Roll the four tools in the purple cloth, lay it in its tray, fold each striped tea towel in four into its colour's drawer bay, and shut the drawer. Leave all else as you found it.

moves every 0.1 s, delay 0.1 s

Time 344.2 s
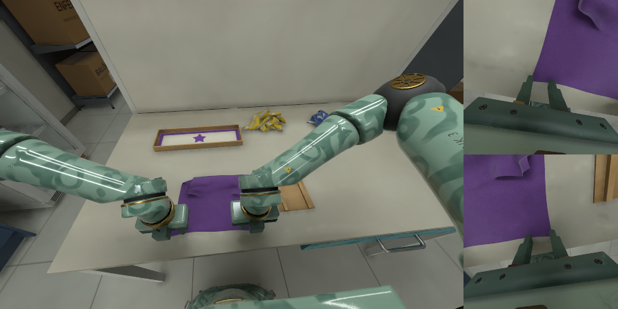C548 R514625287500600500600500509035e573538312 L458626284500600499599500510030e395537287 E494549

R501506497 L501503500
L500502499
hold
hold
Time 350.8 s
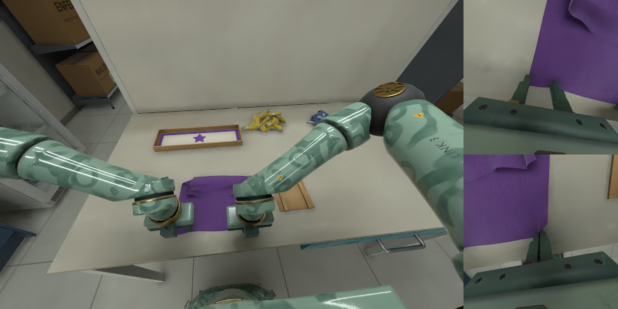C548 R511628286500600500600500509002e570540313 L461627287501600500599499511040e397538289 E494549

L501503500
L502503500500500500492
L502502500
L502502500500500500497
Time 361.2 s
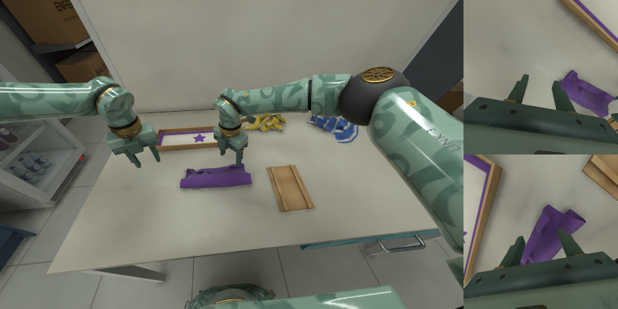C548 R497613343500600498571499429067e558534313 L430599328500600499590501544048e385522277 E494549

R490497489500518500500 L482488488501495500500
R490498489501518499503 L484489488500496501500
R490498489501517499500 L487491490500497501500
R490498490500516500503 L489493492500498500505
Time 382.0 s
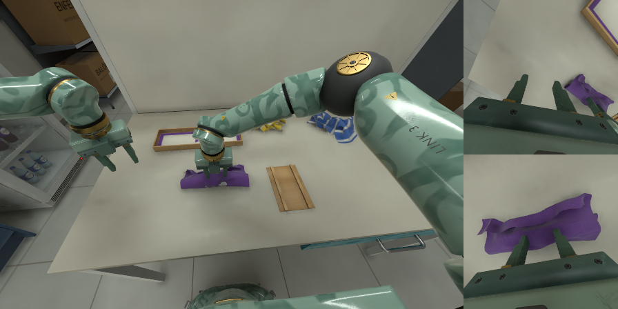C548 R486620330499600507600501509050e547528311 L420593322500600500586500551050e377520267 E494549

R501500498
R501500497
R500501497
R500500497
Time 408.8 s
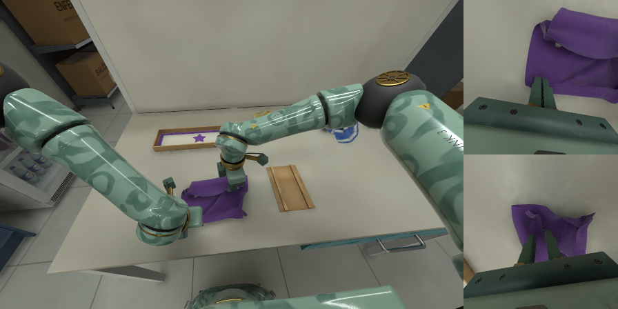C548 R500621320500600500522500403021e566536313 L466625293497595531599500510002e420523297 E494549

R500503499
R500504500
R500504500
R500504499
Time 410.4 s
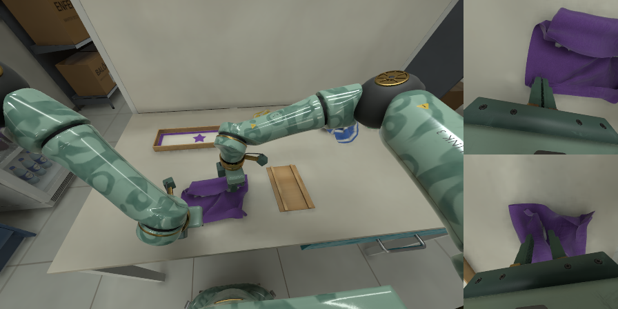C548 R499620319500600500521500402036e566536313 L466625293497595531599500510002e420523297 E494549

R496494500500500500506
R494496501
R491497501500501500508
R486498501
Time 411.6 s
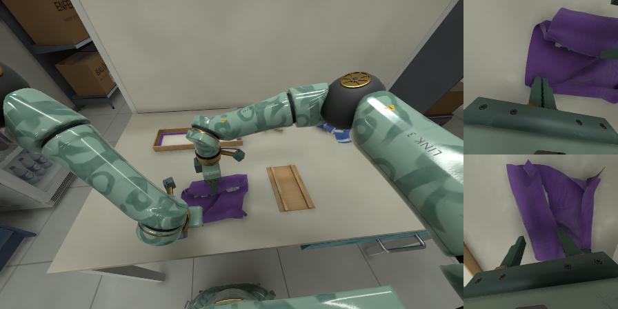C548 R483618321500600500520500402064e550536312 L466625293497595531599500510002e420523297 E494549

R498504499500500500505
R499507499
R499509499500500500497
R500508499
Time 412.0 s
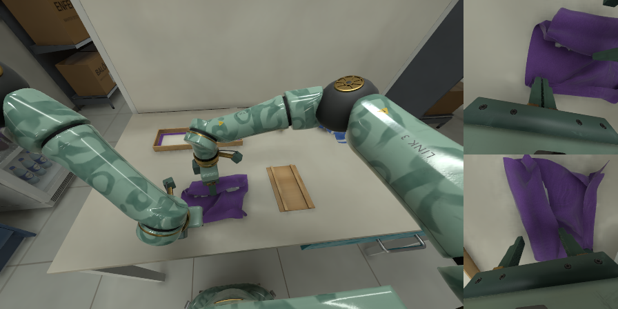C548 R482620321500600500520500402069e549538312 L466625293497595531599500510002e420523297 E494549

R500505500
R500503500
hold
hold
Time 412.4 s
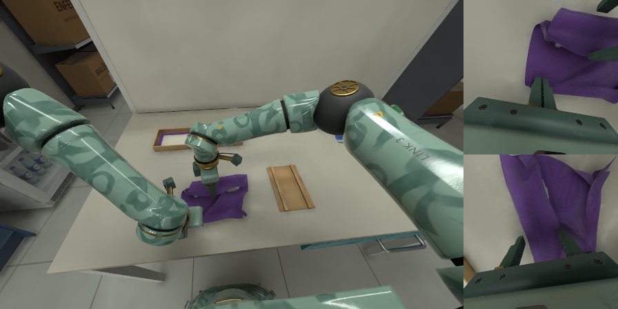C548 R482622321500600500520500402066e548539312 L466625293497595531599500510002e420523297 E494549

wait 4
R500500500
R500502499
R500503499
R500504499
R500504500
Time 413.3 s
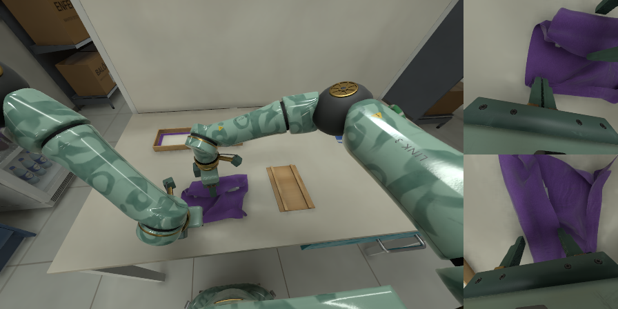C548 R482623321500600500520500402066e548540312 L466625293497595531599500510002e420523297 E494549

R500504500
R500504500
R500504500
R500503500
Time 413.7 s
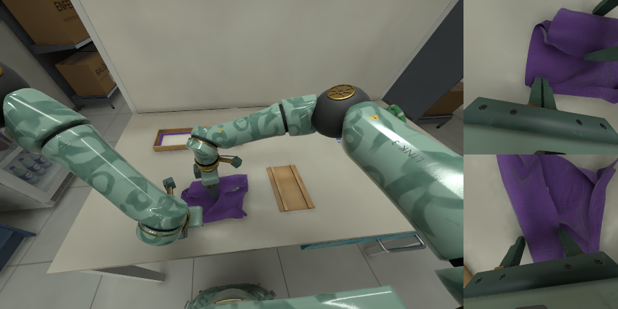C548 R482625321500600500520500402066e548542312 L466625293497595531599500510002e420523297 E494549

R500502500
R501502500
hold
hold
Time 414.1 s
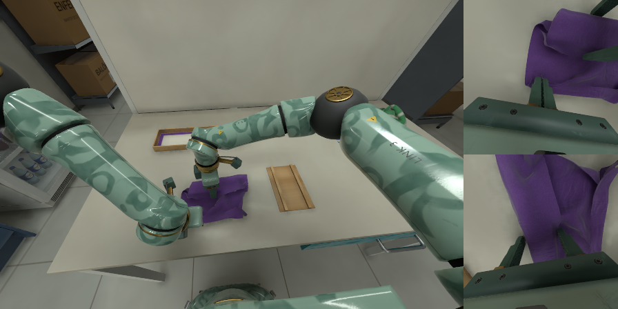C548 R482626321500600500520500402066e548542312 L466625294497595531599500510002e420523297 E494549

hold
hold
hold
hold
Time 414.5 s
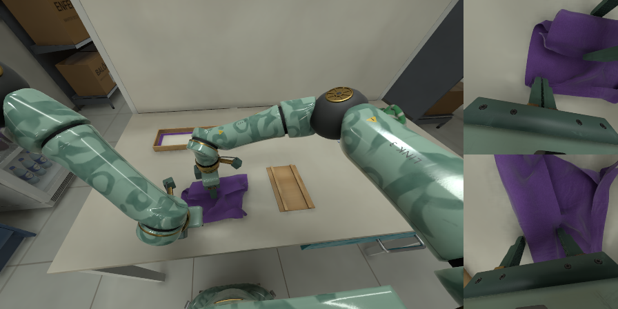C548 R482626321500600500520500402066e548542312 L466625294497595531599500510002e420523297 E494549

R500500500501500501503
R499500499501500501494
R499501499
R500501499500500500497
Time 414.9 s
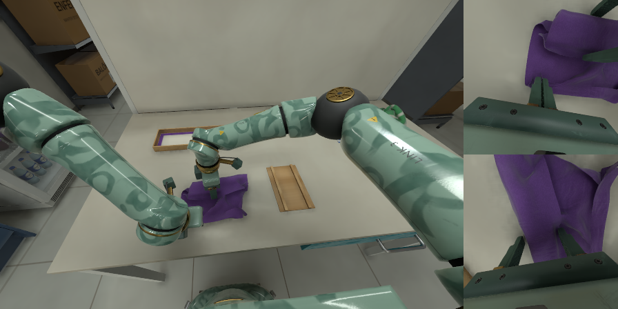C548 R482626321499600500520500402060e548542312 L466625293497595531599500510002e420523297 E494549

R500501498
R500501498501500500497
R500501499
hold
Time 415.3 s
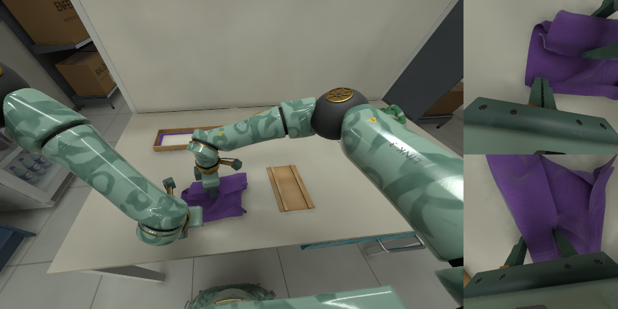C548 R482627320499600501520501402054e548542312 L466625294497595531599500510002e420523297 E494549

hold
hold
hold
R500501500500500500505
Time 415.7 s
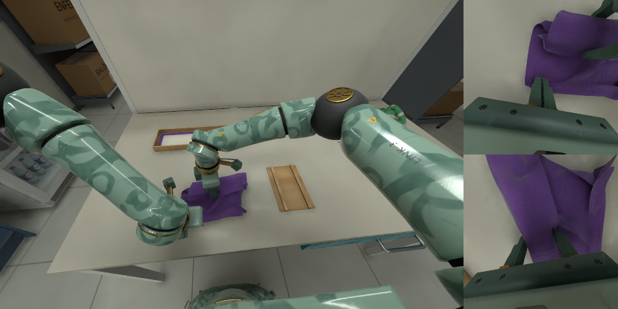C548 R482627320499600501520501402054e548542312 L466625294497595531599500510002e420523297 E494549

hold
R500500500500500500497
hold
R500500500500500500497
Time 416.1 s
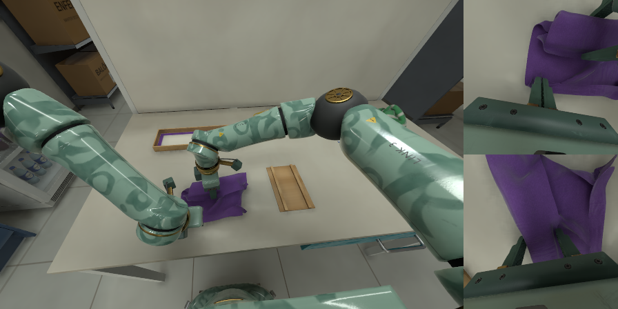C548 R482627320499600501520501402057e548542312 L466625294497595531599500510002e420523297 E494549

hold
R500500499501500500497
hold
R500500500500500500497
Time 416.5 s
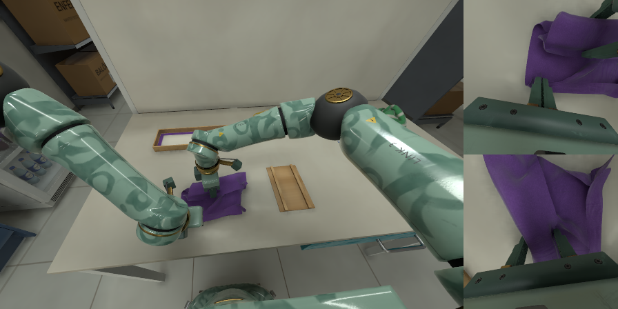C548 R482627320500600501520501402051e548542312 L466625294497595531599500510002e420523297 E494549

hold
R500500500500500500497
hold
R501500500501500500497
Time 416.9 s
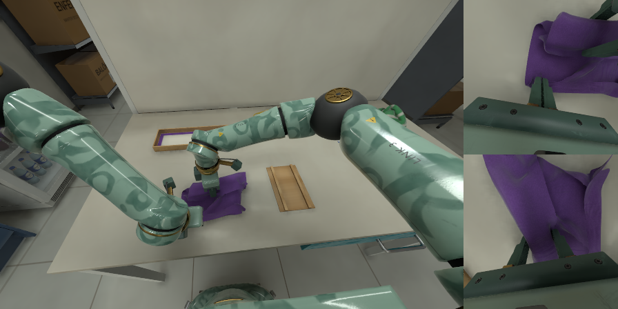C548 R482627320500600501520501402046e548542312 L466625294497595531599500510002e420523297 E494549

hold
hold
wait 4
R500499500
R501497500
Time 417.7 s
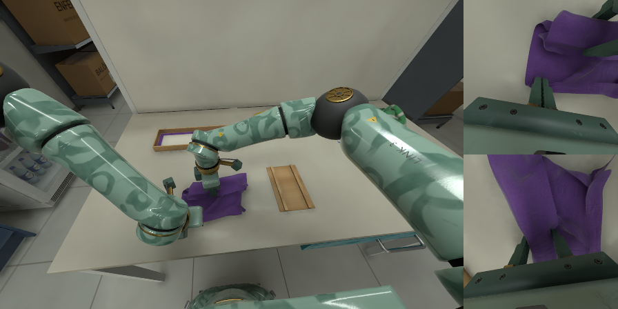C548 R482627320500600501520501402044e548542312 L466625294497595531599500510002e420523297 E494549

R501495499500500500497
R500494499500501500496
R500494500500501500509
R500493501
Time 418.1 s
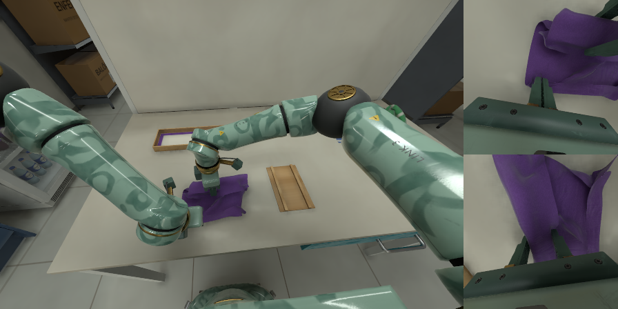C548 R482625320500600501519501402043e549541312 L466625293497595531599500510002e420523297 E494549

R501493501
R501494501499501500500
R500494501
R500493501
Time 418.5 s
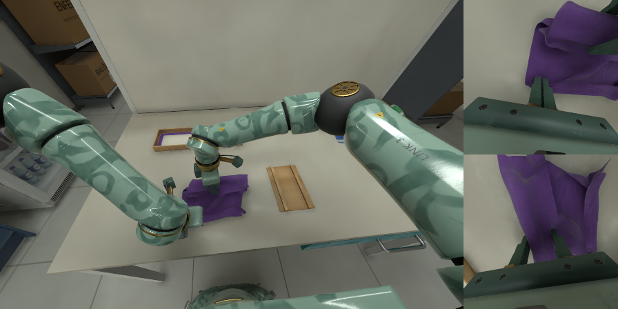C548 R483623320500600500518501402043e549540312 L466625294497595531599500510002e420523297 E494549

R500493500
R500493500
R500494501500501500500
R500495500500501500497
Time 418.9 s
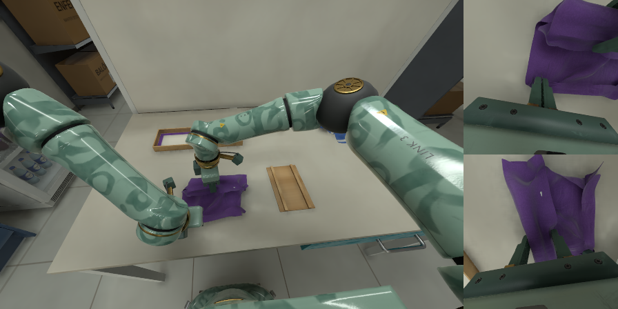C548 R482620321499600500518500402042e549538312 L466625294497595531599500510002e420523297 E494549

R500495499
R500500500500500500497
hold
R500502500500500500497
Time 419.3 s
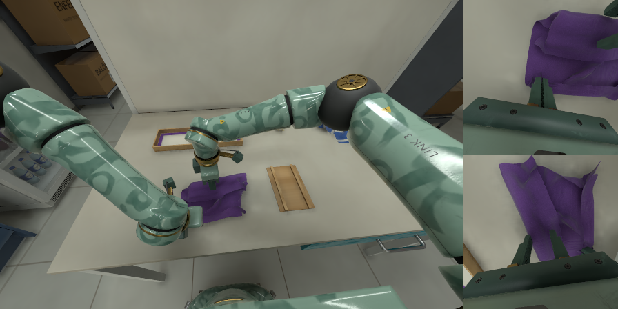C548 R482619321499600500517500401036e550537312 L466625294497595531599500510002e420523297 E494549

hold
R500499499500500500497
hold
R500500499500500500497
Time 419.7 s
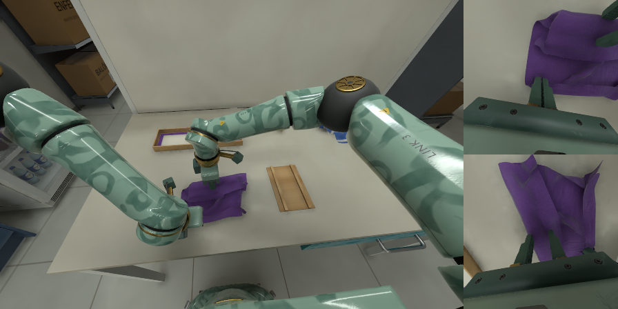C548 R482619321499600500517500401030e550538312 L466625293497595531599500510002e420523297 E494549

hold
R500500500500500500497
R500499500
R500499500500500500497
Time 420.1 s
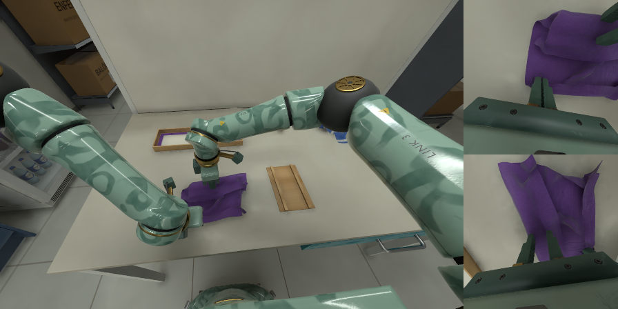C548 R482619321499600500517500401024e550538312 L466625293497595531599500510002e420523297 E494549

hold
R501500499500500500497
hold
R500499500500500500497
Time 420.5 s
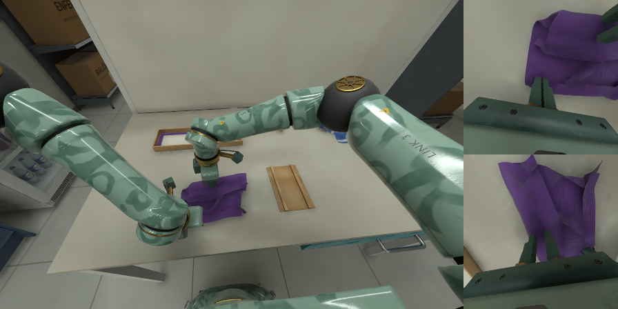C548 R483619321499600500517500401018e550538312 L466625293497595531599500510002e420523297 E494549

R500499500
R500499500500500500497
R500500499
R500500499500500500497
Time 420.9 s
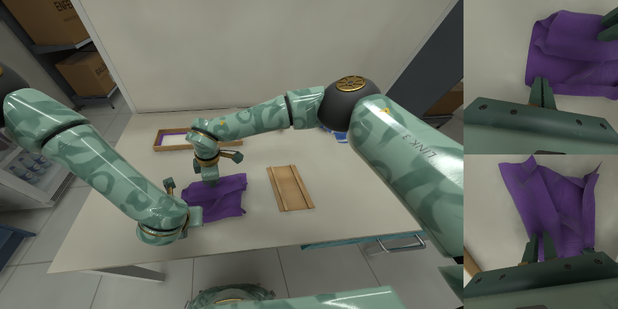C548 R483619321499600500517500401012e550538312 L466625293497595531599500510002e420523297 E494549

hold
R500499500500500500497
hold
L500500500500500500514
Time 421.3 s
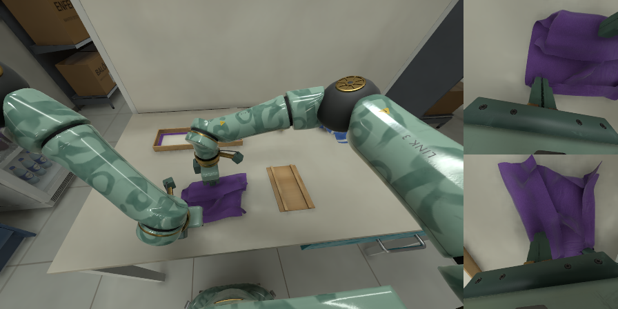C548 R483619321499600500517500401000e550538312 L466625293497595531599500510002e420523297 E494549

R500498499500499500500 L499500499500500500506
R501496499501498500507 L498499499
R502494500501496500500 L498498499500500500506
R502492500500494500508 L498498499499500500518
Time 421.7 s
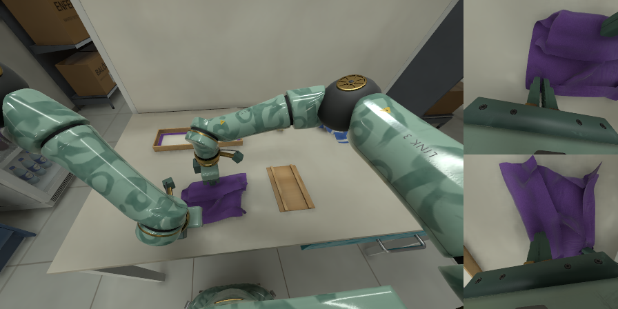C548 R483618321499600500519501402004e550536312 L465625293497595531599500510006e419523297 E494549

R503491500500493500500 L497498498
R503490500500493500500 L496498498499500499505
R503491499500493500500 L496496498498500499500
R503492499500492499504 L497494497497500500503
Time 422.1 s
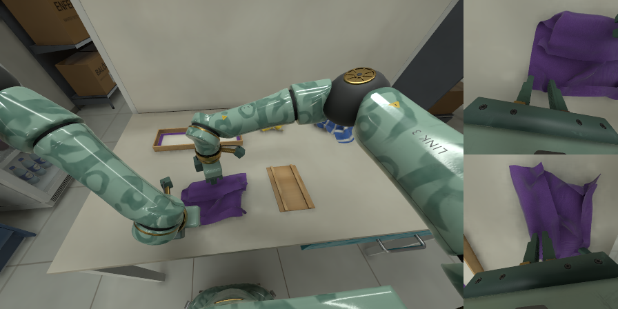C548 R484615321499600500528501404008e551534312 L464625293497596529599500510029e417522296 E494549

R504494500500492499500 L497491497497500500500
R504496500500491500503 L496489497496500500500
R505497499500490500500 L496488497496500500500
R507496499500489500500 L497488497496500499503
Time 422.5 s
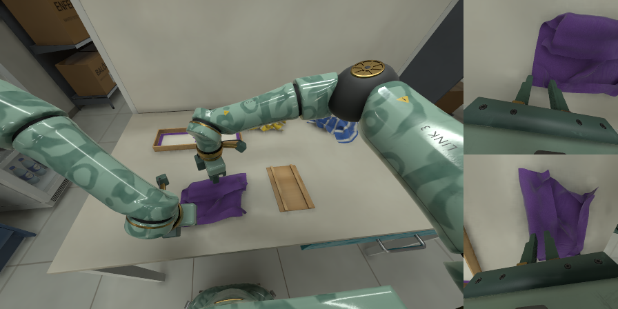C548 R486612321500600500541500409015e553531312 L462621292498597524599500510032e413517294 E494549

R508496499500488500500 L498489498496500499500
R509496500500486500505 L498491499496500500500
R510497500499485500500 L497493501497500500500
R511497499499485500503 L497493503497500500500e489498494
